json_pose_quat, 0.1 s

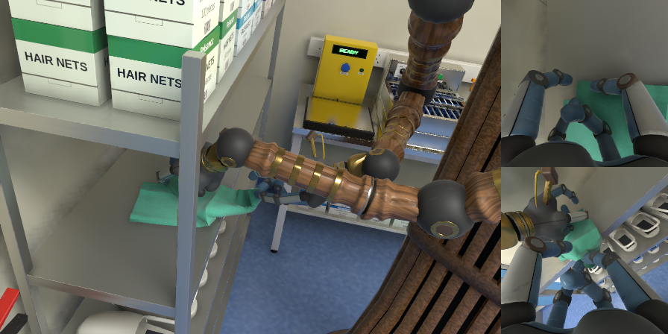R 325 -383 1004, 63 -63 -45, -32 32 -89, 0, tips 0 -45 179, 9 0 177, 0 -26 113, -10 0 178. L 463 -561 970, 9 -71 -70, -98 5 -18, 37, tips 0 29 175, 44 0 179, 0 -27 179, 26 0 114. Camera 857 203 1571, -54 -65 -54, -81 57 12
{"right": {"position": [0.325, -0.383, 1.004], "rotation": [0.199, -0.327, 0.787, -0.483], "gripper": 0.000, "thumb": [0.000, -0.045, 0.179], "index": [0.009, 0.000, 0.177], "middle": [0.000, -0.026, 0.113], "ring": [-0.010, 0.000, 0.178]}, "left": {"position": [0.463, -0.561, 0.970], "rotation": [0.218, 0.608, -0.692, 0.324], "gripper": 0.037, "thumb": [0.000, 0.029, 0.175], "index": [0.044, 0.000, 0.179], "middle": [0.000, -0.027, 0.179], "ring": [0.026, 0.000, 0.114]}}

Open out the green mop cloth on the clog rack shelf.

{"right": {"index": [0.004, 0.000, 0.174], "middle": [0.000, -0.026, 0.114], "ring": [-0.005, 0.000, 0.176]}, "left": {"position": [0.462, -0.562, 0.969], "rotation": [0.218, 0.607, -0.693, 0.323], "gripper": 0.043, "thumb": [0.000, 0.034, 0.179], "ring": [0.025, 0.000, 0.114]}}
